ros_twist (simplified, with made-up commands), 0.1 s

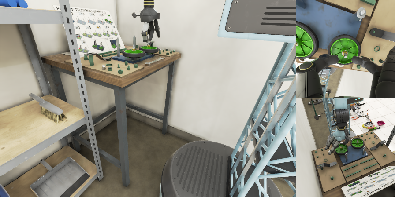R 594 -251 898, 1 -9 -100, 16 -98 9, 36, tips 0 -32 158, 30 124 157, 0 27 160, -30 123 158. Base. Camera 146 586 1012, 40 -78 -49, -88 -48 3

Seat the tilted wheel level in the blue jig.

twist: {linear: {x: -0.001, y: -0.009, z: -0.039}, angular: {x: 0.00, y: 0.00, z: 0.00}}
gripper: {position: 0.033}
thumb: {thumb_x: 0.000, thumb_y: 0.000, thumb_z: 0.000}
index: {index_x: 0.000, index_y: 0.000, index_z: 0.000}
middle: {middle_x: 0.000, middle_y: 0.015, middle_z: 0.009}
ring: {ring_x: 0.000, ring_y: 0.000, ring_z: 0.000}
cmd_vel: {linear: {x: 0.000, y: 0.000}, angular: {z: 0.00}}
